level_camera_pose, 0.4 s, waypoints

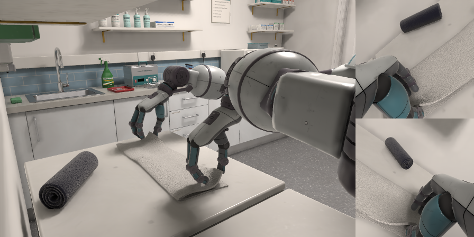R -122 306 947, -12 99 -8, -83 -14 -53, 36, tips 22 30 153, 30 86 155, 6 87 155. L 76 308 624, 12 99 4, 91 -12 41, 36, tips 21 -30 153, 30 -86 155, 6 -86 155. Camera 1200, -1 26 97, 100 3 0
R470576487488599492417486447036t500500500i500500500m500500500 L519577406512599504591488541036t500500500i500500500m500500500

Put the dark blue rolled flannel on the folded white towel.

R472559488488599492417486447036 L520560407514599505591486538036
